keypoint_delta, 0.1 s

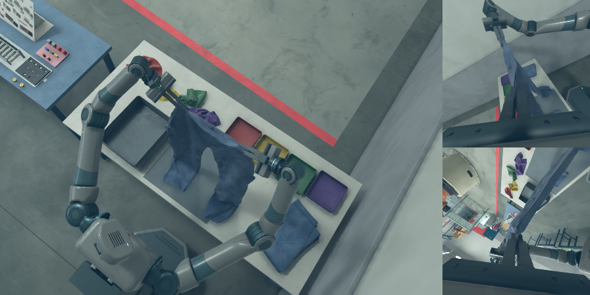R 149 1324 480, -68 48 55, -40 39 -83, 5. L -92 1324 653, 68 62 -39, -67 31 -68, 5. Base. Camera 2976, 5 94 34, 100 -5 0

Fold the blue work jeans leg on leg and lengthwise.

R524532539505503504504509497 L526534534498506505504501509 B500500500
